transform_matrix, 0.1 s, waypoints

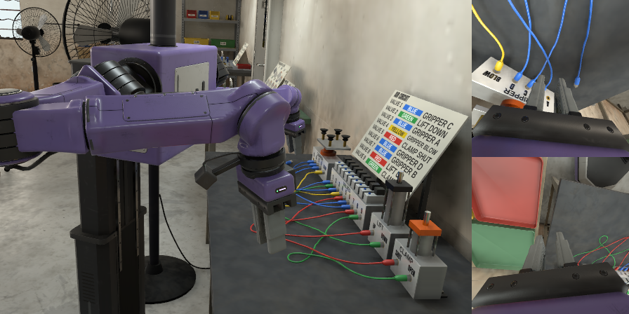R 426 -360 213, 14 14 -98, -70 72 0, 23. L 290 590 90, 17 21 -96, -80 61 0, 23. Base. Camera 554 -974 541, -29 91 -30, 95 32 5
right matrix: -0.703 -0.698 0.140 0.426 -0.684 0.716 0.140 -0.360 -0.198 0.002 -0.980 0.213; gripper: 0.023
left matrix: -0.583 -0.795 0.167 0.290 -0.766 0.607 0.213 0.590 -0.271 -0.003 -0.963 0.090; gripper: 0.023
base: 0.000 0.000 0.000

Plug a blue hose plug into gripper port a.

right matrix: -0.706 -0.694 0.141 0.427 -0.681 0.720 0.138 -0.360 -0.197 0.002 -0.980 0.213
left matrix: -0.435 -0.892 0.122 0.257 -0.858 0.451 0.244 0.658 -0.273 0.001 -0.962 0.074
